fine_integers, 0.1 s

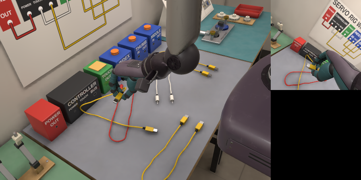R 452 105 942, 30 9 -95, 94 11 31, 8, tips 15 34 124, 24 58 125, 6 57 125, -10 43 56, -22 41 51. Base. Camera 43 451 1394, 55 -54 -64, -75 -66 -8
45211,10537,94207,19494,22039,4060,804,1531,3440,12375,2441,5822,12513,586,5666,12486,-985,4329,5577,-2178,4136,5126,0,0,0

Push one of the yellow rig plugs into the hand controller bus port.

47506,9640,94051,24677,16867,4586,0,1731,4994,11852,2264,4969,12218,610,4911,12135,-999,4270,5591,-2139,4136,5129,-17,-26,1
